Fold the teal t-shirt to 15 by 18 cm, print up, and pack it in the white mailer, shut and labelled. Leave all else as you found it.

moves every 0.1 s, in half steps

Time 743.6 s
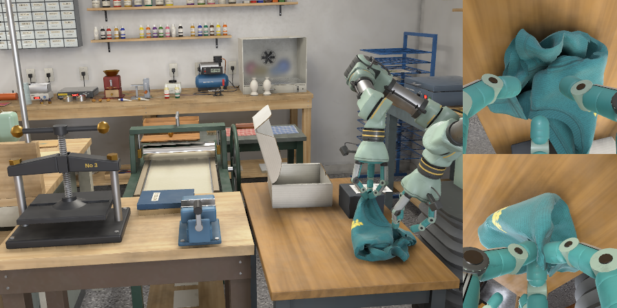C516 R589624578492598481596513524002t500491644i508506643m493501642e602549657 L603631547474594523417490445039t500528647i524486646m476486646e635544473

R472498498 L473498500 B486500500
R466498500 L466498500 B485500500
R466498500 L466498498 B484500500
R464498498 L464498498 B484500500
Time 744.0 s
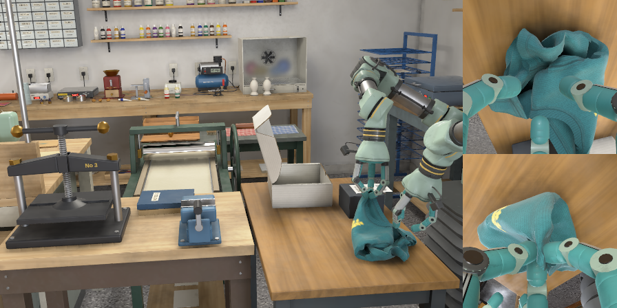C516 R589624578492598481596512523002t500491644i508506643m493501642e607551657 L604631547474594523417490445039t500528647i524486646m476486646e639545474

R464498498 L464498498 B484500500
R466498498 L468498499 B486500500
R468498499 L470498499 B487500500
R473498500 L473498500e490502507 B488500500
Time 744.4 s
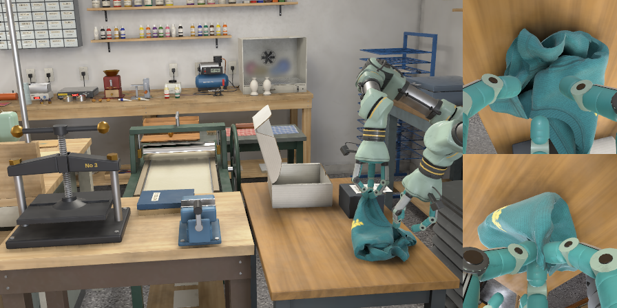C516 R589624578492598481596512523002t500491644i508506643m493501642e612552656 L604631547474594523417490445039t500528647i524486646m476486646e643547474

R479498500 L477498501 B490500500
R487496500 L485496500 B493500500
R492498500 L492498500
hold
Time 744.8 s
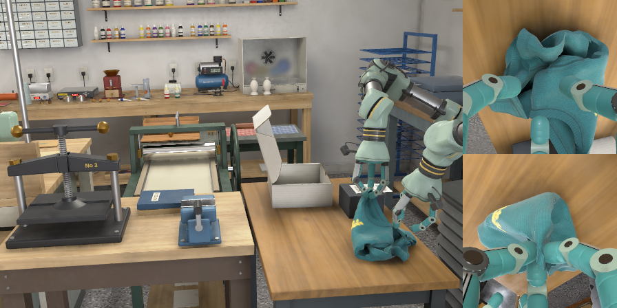C516 R589624578492598481596513523002t500491644i508506643m493501642e614553655 L603631547473594523417490445039t500528647i524486646m476486646e645547475

hold
hold
hold
hold
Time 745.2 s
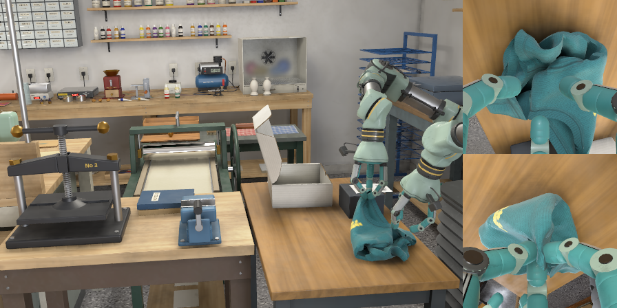C516 R588625578492598481596512523002t500491644i508506643m493501642e614553655 L603632547474594523417490445039t500528647i524486646m476486646e645547475

L504498505499504502500
L505502509497508505500
L505506517493514512500
L509508522491520517500
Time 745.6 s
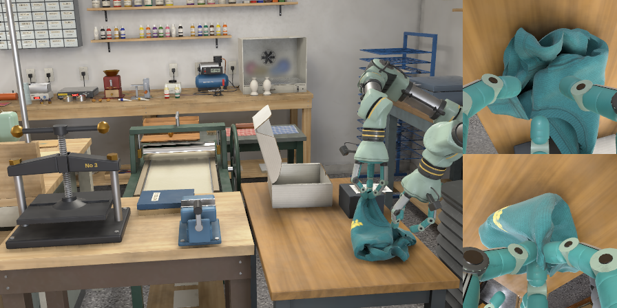C516 R588624578492598481596513523002t500491644i508506643m493501642e614553655 L603632548472593523415487449039t500528647i524486646m476486646e645546477

L511512528490526522500
R502498501 L512514532488530522500
L512516534486530523500
L510516533487530525500
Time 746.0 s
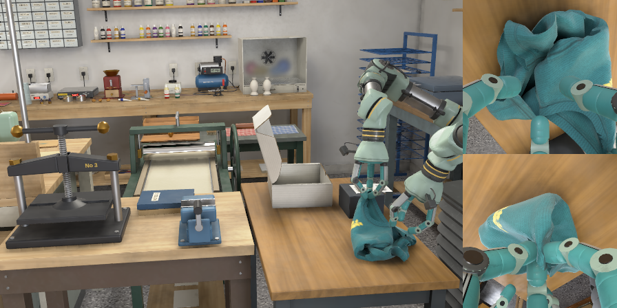C516 R588625578492598481596513523002t500491644i508506643m493501642e614553655 L604635553464591521411472465039t500528647i524486646m476486646e641544483

L509518529490526522500
R502498501 L508518525491524519500e475504535
L506520519492520515500e474506533
L503522516493516511500
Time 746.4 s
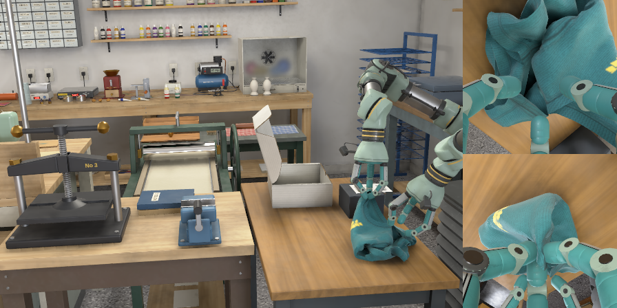C516 R588625578492598481596513523002t500491644i508506643m493501642e614553655 L605638558456587522411460480039t500528647i524486646m476486646e637544489

L500526513494512508500
L495526512494510508500e469532514
L492524509496510507500e473534506
L492518507e477534499
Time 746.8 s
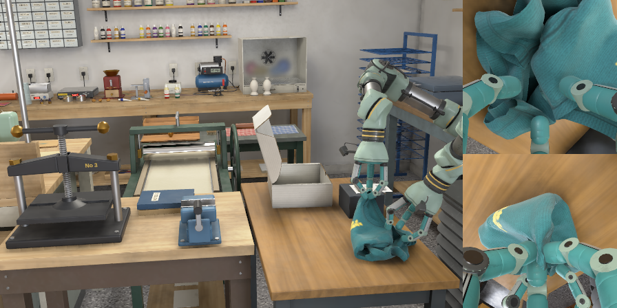C516 R588625578492598481596513523002t500491644i508506643m493501642e614553655 L604643560454586521411455488039t500528647i524486646m476486646e632548492

L490512503499504502500e485524498
L490506503e489518497
L488502502
L488500502
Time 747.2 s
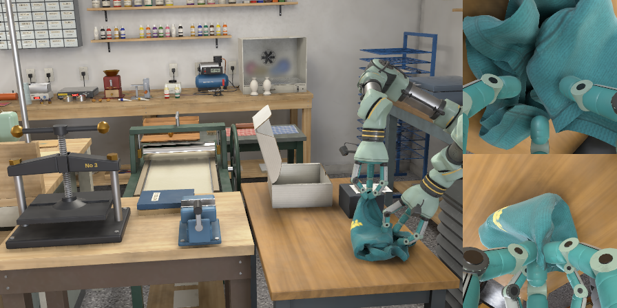C516 R588625578492598481596513523002t500491644i508506643m493501642e614553655 L602645560453586522412454490039t500528647i524486646m476486646e630551492

L487500500
L492500500
hold
hold
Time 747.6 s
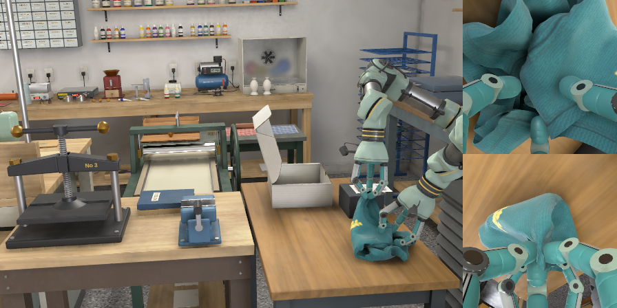C516 R588625578492598481596513523002t500491644i508506643m493501642e614553655 L600645560453586522412454490039t500528647i524486646m476486646e630552491

hold
L500498500t500499500
Lt500491497i489506496m510506496
L498498499t500481492i478513489m522512489
Lt500475488i470517481m529517482
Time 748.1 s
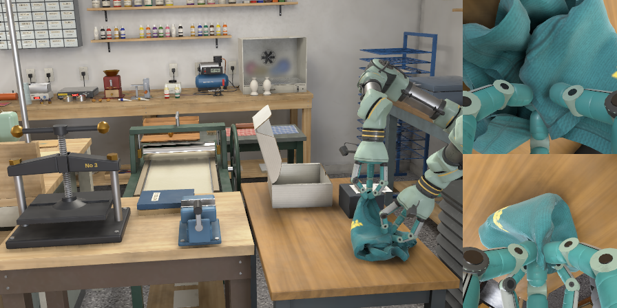C516 R588625578492598481596513523002t500491644i508506643m493501642e614553655 L599645560453586522412454490007t500514641i509495640m491495640e630552491

Lt500481491i478513485m522513486
L500496500i484508491m516509491
L500496500t500487494
L498496499t500486493i483509489m517510489
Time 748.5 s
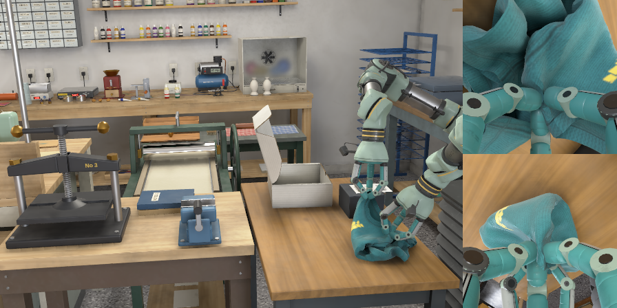C516 R588625578492598481596513523002t500491644i508506643m493501642e614553655 L599645560453586522412454490003t500512642i507497640m492497640e630552491

Lt500483491i481509487m519510487
L498498499i480510487m520510487
Lt500482490
L498498499i480511485m521511485
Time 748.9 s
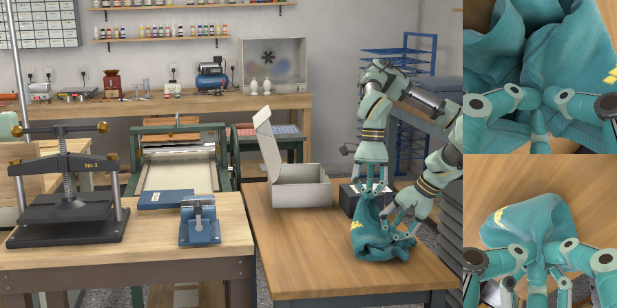C516 R588625578492598481596513523002t500491644i508506643m493501642e614553655 L598645559453586522412454490002t500511644i507497642m492496641e630552491

Lt500482489i479511485m522512485
L498498499i479511484
Lt500481489m522512484
hold
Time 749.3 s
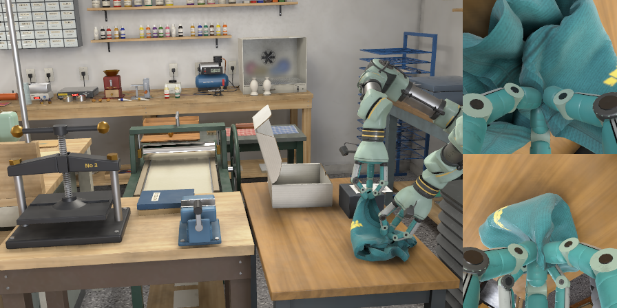C516 R588625578492598481596513523002t500491644i508506643m493501642e614553655 L597645559453586522412454490002t500511644i507497642m492496642e630552490

Lt500481488
Lt500481488i478512483
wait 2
L501490498498500499500
R501496502501498502500 L500482492e509496489
L495470485497500497500e518494476
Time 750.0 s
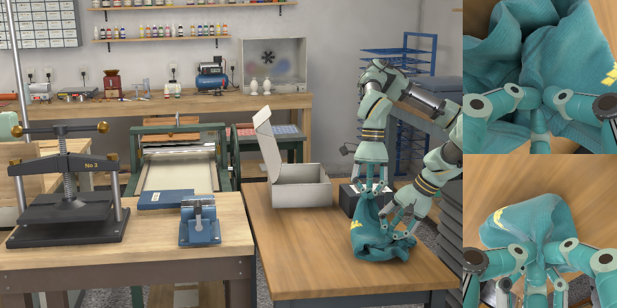C516 R588625578492598481596513524002t500491644i508506643m493501642e614553655 L597643558454586521411455491002t500511644i507497642m492496642e631551490

R500494500501496504500 L494464479496500495500e525490472
R500494500502496506500 L491458476495500491500
R498492499502494508500 L489454478495500491500
R498492501503492510500 L486452481495500491500
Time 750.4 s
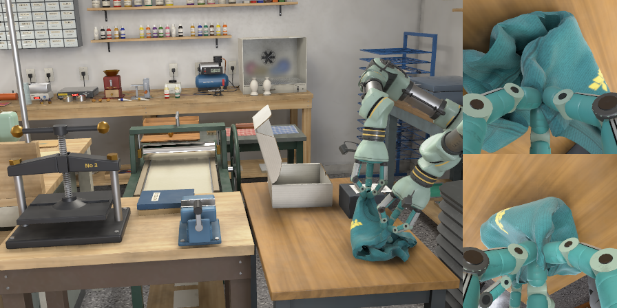C516 R588624578489598481595516527002t500491644i508506643m493501642e614552655 L595637554458589519409459492002t500511644i507497642m492496642e636548486

R498492501503492511500 L485454486495500491500
R496492501505490515500 L481454487495500491500
R496492501505488517500 L478454488495498491500
R496490499506484519500 L473452487495498491500
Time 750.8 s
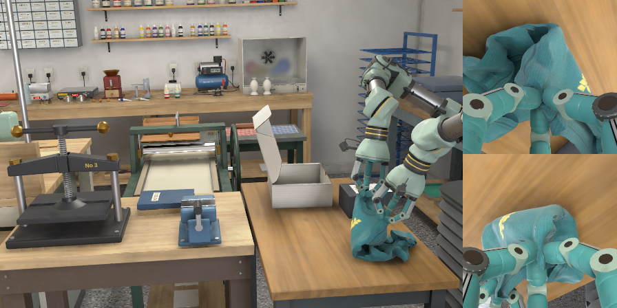C516 R586623578481597483591523533002t500491644i508506642m493501642e616550654 L592629552463591516407463492002t500511644i507497642m492496642e640544485

R496488499506484521500 L474452489495500489500
R494486500506486519500 L475454493495500489500
R494484500503488518500m523490483 L476454497495500491500
R490480501502494514500 L475454499498500499500
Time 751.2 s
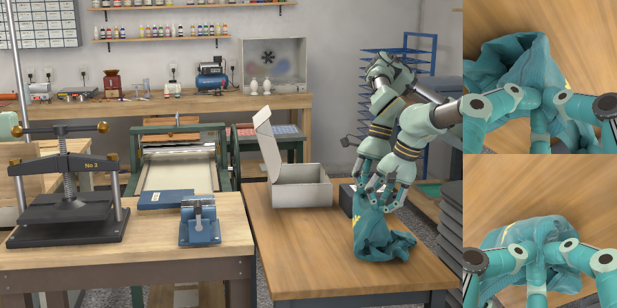C516 R585621578472595484585532541002t500491644i508506642m493501642e617547654 L587621550468594514405469493002t500511644i507497642m492496642e641542486

R485474500500498513500 L475452499497500505500e506484513
R482464501499500511500 L475452499498500509500e508482512
R477456501499500511500 L475450501498500509500
R475450501498500509500 L475450501498498509500
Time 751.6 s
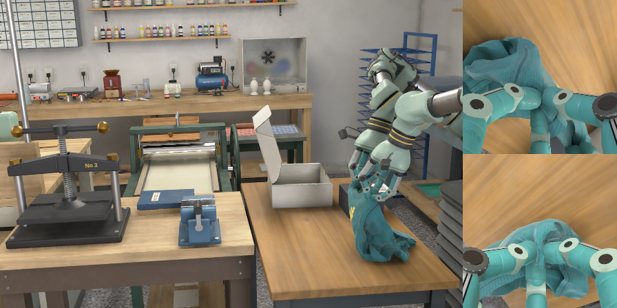C516 R581615578466593483583538541001t500491644i508506642m493500642e619544654 L582613550464593513407465493002t500511644i507497642m492496642e643539488

R473448502500500508500 L475452501498500509500
R473450502500500506500 L475456501500498508500
R477454501500500506500 L480462502500500508500
R484464501 L485470500
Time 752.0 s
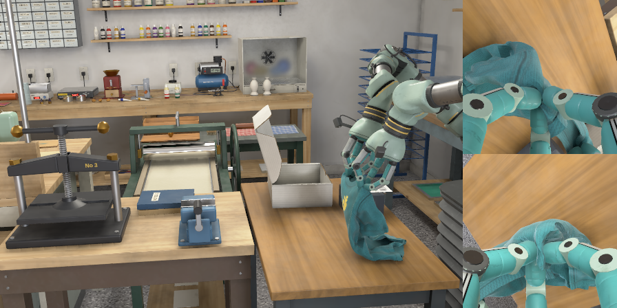C516 R576607578463591483581541541001t500491644i508506642m493500642e621542654 L578606550460591512408461493002t500511644i507497642m492496642e644537489

R490472501499500504500 L492478500499500504500
R494484502 L496486501
hold
R501496502
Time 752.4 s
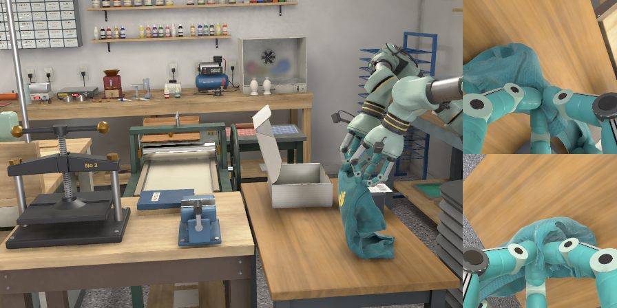C516 R575604578462591483581542541001t500491644i508506642m493500642e622541653 L577604550459590512409460493002t500511644i507497642m492496642e645536489

hold
hold
hold
hold
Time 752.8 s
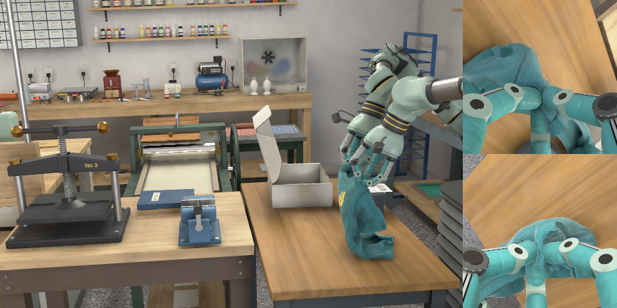C516 R575604578461591483581542541001t500491644i508506642m493500642e622541653 L577604550459590512409460493002t500511644i507497642m492496642e645536489

hold
hold
hold
hold
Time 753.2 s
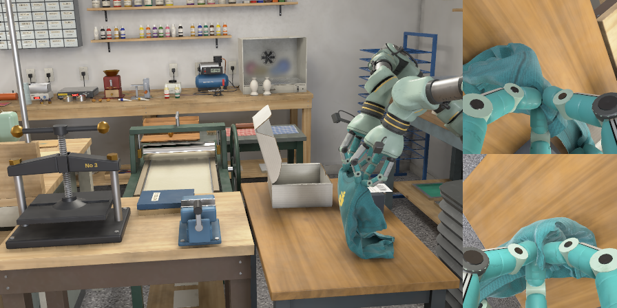C516 R575604578461591483581542541001t500491644i508506642m493500642e622541653 L577604550459590512409459493002t500511644i507497642m492496642e645536489

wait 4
R502496501 L502494501502496499500
R502492501 L502492501504490501500
R502486501501500502500 L502486501508482500500
R505482503 L504482501513476500500
